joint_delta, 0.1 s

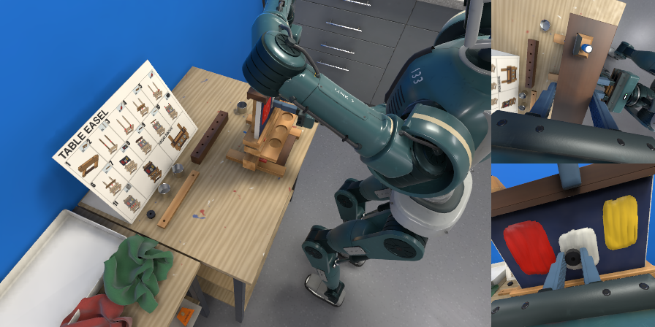R joints 13 8 -65 115 -58 -59 63, 430 65 235, 97 25 0, 25 -97 0, 24. L joints 118 19 -108 89 117 -83 -12, 465 54 339, 0 0 -100, -97 -25 0, 53. Torso joints 420. Base. Camera 89 699 921, 34 -46 -82, -80 -60 1

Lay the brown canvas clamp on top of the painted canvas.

R500500500500500500500476 L500500500500500500500514 B500500500
